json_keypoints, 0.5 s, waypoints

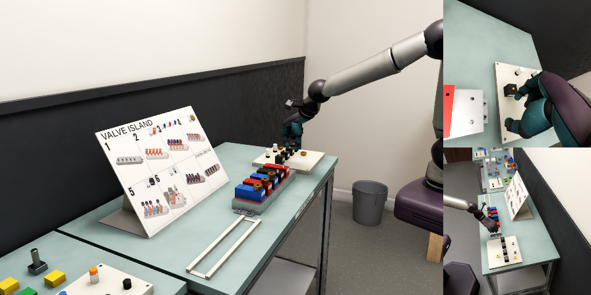R 506 207 111, 0 1 -100, 99 -16 -1, 22, tips 15 21 125, 15 72 125, 6 44 74, -10 40 66, -21 39 59. Base. Camera -296 1109 472, 77 -56 -29, -60 -80 -3
{"arm": {"points": [506.7, 206.7, 230.5, 485.3, 211.0, 110.6, 527.1, 204.0, 110.4], "thumb": [15.2, 20.7, 124.6], "index": [15.5, 72.4, 125.2], "middle": [6.0, 43.9, 74.0], "ring": [-9.8, 40.1, 66.0], "little": [-21.0, 38.8, 59.3]}, "base": [0.0, 0.0, 0.000]}

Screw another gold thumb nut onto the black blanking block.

{"arm": {"points": [565.5, 84.8, 206.5, 544.6, 85.5, 86.4, 586.8, 85.9, 86.5], "thumb": [15.4, 20.7, 124.5], "index": [15.4, 72.4, 125.2], "middle": [6.0, 43.9, 74.2], "ring": [-9.9, 40.6, 65.5], "little": [-20.7, 38.8, 59.3]}}
